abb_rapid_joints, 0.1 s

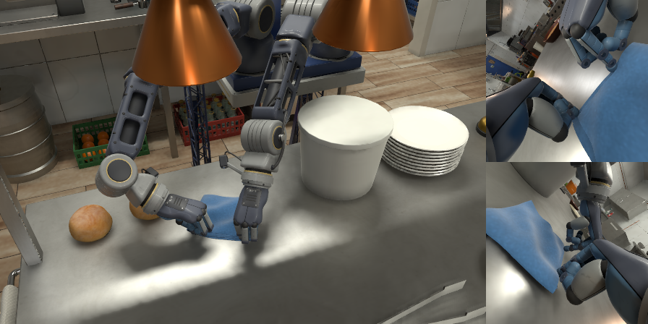R joints 54 81 32 44 22 74 -113, 745 -437 12, 15 27 -95, 48 82 31, 0, tips 17 37 67, 15 38 104, 5 37 62, -8 34 55. L joints -40 73 1 50 -20 14 25, 790 -362 10, 9 -7 -99, -83 55 -11, 0, tips 18 -37 68, 16 -33 101, 5 -36 62, -8 -34 56. Torso joints 598. Camera 1358 -541 677, -75 24 -61, 33 95 -3
T_ROB_R: MoveAbsJ [54.1,81.1,32.3,43.9,21.9,74.0,-113.1], vmax, fine, tool0;
T_ROB_R: g_MoveTo 0.0;
T_ROB_R: Set_thumb [17.4,36.7,67.5];
T_ROB_R: Set_index [14.9,37.6,103.6];
T_ROB_R: Set_middle [5.2,36.8,62.4];
T_ROB_R: Set_ring [-8.3,33.6,55.4];
T_ROB_L: MoveAbsJ [-39.9,72.7,0.9,50.4,-20.5,14.5,24.5], vmax, fine, tool0;
T_ROB_L: g_MoveTo 0.0;
T_ROB_L: Set_thumb [18.0,-37.1,67.6];
T_ROB_L: Set_index [15.7,-33.4,101.3];
T_ROB_L: Set_middle [5.2,-36.4,62.2];
T_ROB_L: Set_ring [-8.5,-33.5,55.5];
Set_torso [598.0];

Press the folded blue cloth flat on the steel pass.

T_ROB_R: MoveAbsJ [54.1,81.2,32.2,43.8,21.8,74.0,-113.1], vmax, fine, tool0;
T_ROB_R: Set_thumb [18.2,37.0,68.1];
T_ROB_R: Set_index [13.9,37.5,103.6];
T_ROB_R: Set_middle [5.0,36.1,62.9];
T_ROB_R: Set_ring [-8.3,33.6,55.3];
T_ROB_L: MoveAbsJ [-39.8,73.0,0.8,50.7,-20.5,14.3,24.6], vmax, fine, tool0;
T_ROB_L: Set_thumb [18.0,-37.2,67.7];
T_ROB_L: Set_index [15.1,-34.4,101.8];
T_ROB_L: Set_middle [4.8,-36.8,62.0];
T_ROB_L: Set_ring [-8.5,-33.5,55.4];
